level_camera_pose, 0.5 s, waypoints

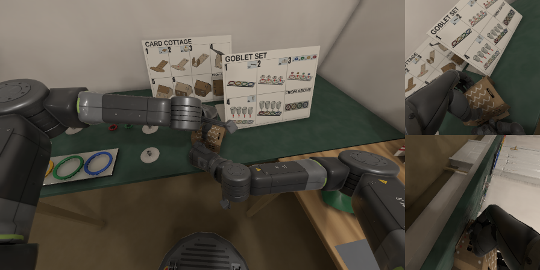R -1 454 307, 13 50 86, -99 5 12, 0, tips 21 44 80, 17 47 124, 6 43 74, -10 40 66, -22 39 59. L 22 388 353, 5 99 13, -36 14 -92, 60, tips 14 -10 124, 21 -86 125, 4 -85 125, -13 -82 122, -27 -82 110. Base. Head 3 40. Camera 474, -1 76 64, 100 1 0
R500614327513550586401505512000t500500500i500500500m500500500r500500500l500500500 L505597338505599513464514408060t500500500i500500500m500500500r500500500l500500500 B500500500 E500500

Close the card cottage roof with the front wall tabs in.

Ri499501500 L505599338505599515464515408045t502492500i500504500m500503500l500499500
